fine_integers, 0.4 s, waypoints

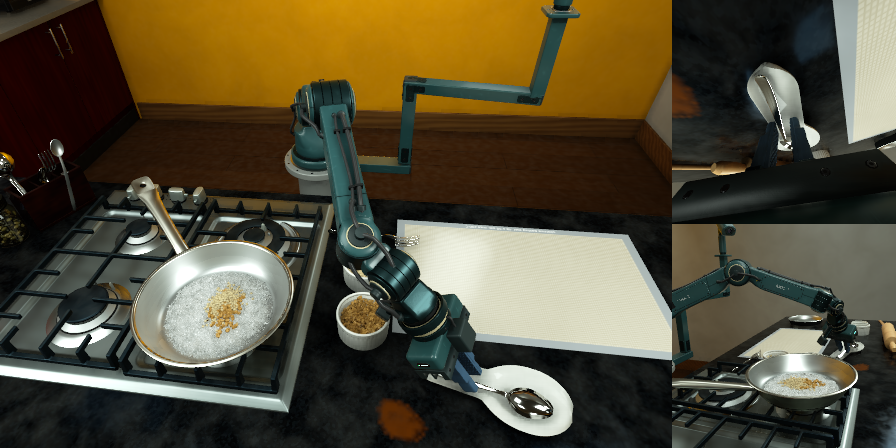R 604 337 929, 12 57 -81, -95 30 7, 18. Camera 949 204 1513, -75 -13 -65, -14 99 -3
60354,33687,92930,-15334,21339,5649,1758

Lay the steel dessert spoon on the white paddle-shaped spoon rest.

59742,33347,96610,-15327,21329,5642,5758
